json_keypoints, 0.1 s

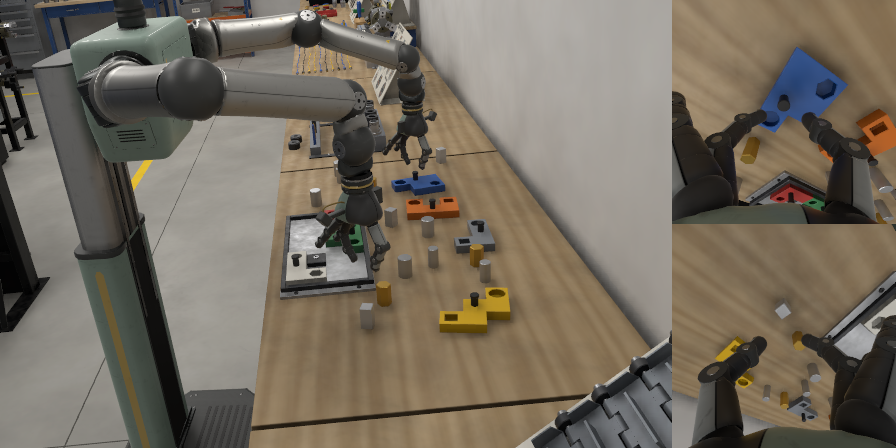R 534 -348 153, 0 0 -100, -72 69 0, 40, tips 0 -30 145, 23 102 129, 0 28 146, -23 99 133. L 670 366 81, -1 0 -100, 64 -77 -1, 40, tips 0 30 145, 23 -102 129, 0 -28 147, -23 -102 129. Base. Camera 592 -1497 772, -8 90 -42, 99 5 -9
{"right": {"points": [533.7, -348.1, 273.0, 555.2, -368.5, 152.9, 512.0, -326.8, 153.1], "thumb": [0.0, -29.6, 144.5], "index": [23.0, 102.4, 129.3], "middle": [0.0, 28.2, 146.1], "ring": [-23.0, 98.6, 132.7]}, "left": {"points": [670.8, 366.4, 200.6, 689.2, 343.3, 80.4, 650.3, 389.6, 80.7], "thumb": [0.0, 30.2, 144.8], "index": [23.0, -102.5, 129.1], "middle": [0.0, -27.9, 146.6], "ring": [-23.0, -102.3, 129.1]}, "base": [0.0, 0.0, 0.000]}

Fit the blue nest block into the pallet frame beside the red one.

{"right": {"points": [534.4, -348.0, 273.7, 556.1, -368.3, 153.6, 512.9, -326.6, 153.7], "thumb": [0.0, -29.4, 144.5], "index": [23.0, 101.8, 129.7], "middle": [0.0, 27.9, 146.1], "ring": [-23.0, 102.7, 128.7]}, "left": {"points": [672.3, 369.3, 181.5, 691.3, 345.8, 61.5, 653.1, 393.0, 61.5], "thumb": [0.0, 29.8, 144.7], "index": [23.0, -102.1, 129.2], "middle": [0.0, -28.2, 146.7], "ring": [-23.0, -101.8, 129.6]}, "base": [-0.1, 0.0, 0.000]}
